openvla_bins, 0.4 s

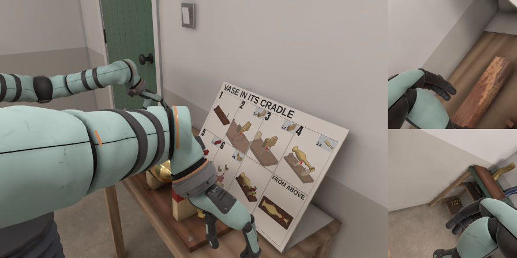R 53 182 432, 0 90 43, 85 23 -48, 34, tips 12 16 104, 18 63 106, 3 63 105. L -144 -45 1056, -1 91 42, -91 17 -37, 55, tips 13 -5 105, 18 -73 105, 3 -74 105. Base. Camera 522, 0 -90 -44

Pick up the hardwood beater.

128 128 128 128 128 128 107 128 128 128 128 128 128 128 128 128 151 141 150 128 95 113 175 128 128 128 128 128 128 128 128 128 128 128 128
